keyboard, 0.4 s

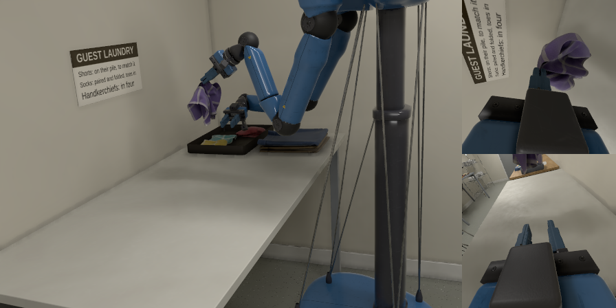R -48 428 2046, -38 24 -89, -92 0 40, 36. L -114 212 1854, -76 57 30, 53 82 -22, 2. Base. Camera 601, -2 27 96, 100 8 0

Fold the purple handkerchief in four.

L> x2
